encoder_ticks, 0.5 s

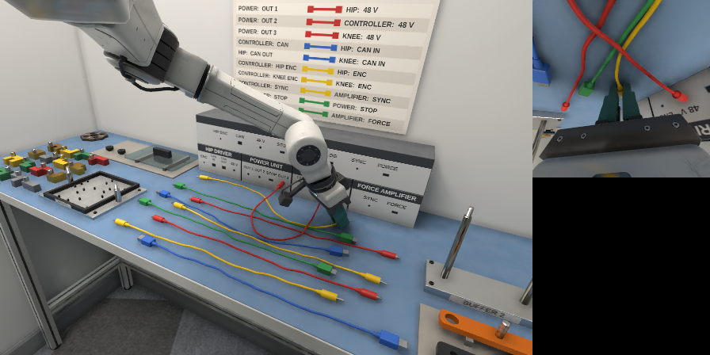R joints -45 76 117 93 -62 -36 -21, 830 -97 18, 37 -34 -86, 66 75 -1, 11. Torso joints 529. Base. Camera 218 -197 407, 81 39 -44, 46 -89 4
1534,2914,3380,3107,1345,1643,1809,11,529,0,0,2048

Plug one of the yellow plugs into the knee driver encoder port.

1521,2896,3332,3154,1443,1551,1650,0,529,0,0,2048
